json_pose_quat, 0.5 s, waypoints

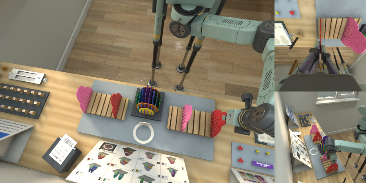R 662 224 1005, -25 0 -97, 1 -100 0, 2. Camera 870 -55 1650, -36 -14 -92, -22 97 -6
{"arm": {"position": [0.662, 0.224, 1.005], "rotation": [0.001, 0.992, 0.006, -0.127], "gripper": 0.002}}

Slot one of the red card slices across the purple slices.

{"arm": {"position": [0.679, 0.223, 1.054], "rotation": [0.009, 0.987, 0.102, -0.123], "gripper": 0.000}}
